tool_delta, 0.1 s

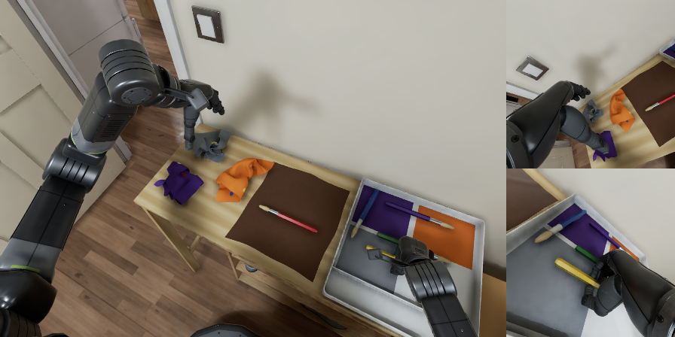R 347 774 235, 0 100 1, 47 -1 88, 5, tips 18 31 106, 18 59 108, 7 43 74, -10 40 66, -21 39 60. L -127 429 426, 0 100 0, -47 0 -88, 96, tips 15 12 123, 21 -106 124, 4 -106 125, -13 -107 122, -28 -104 102. Base. Camera 1613, -4 81 58, 100 5 0

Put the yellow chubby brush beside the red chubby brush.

R500499501500500500495t501504498i501496498m500500497r500500497l501500497 L500500500 B500500500
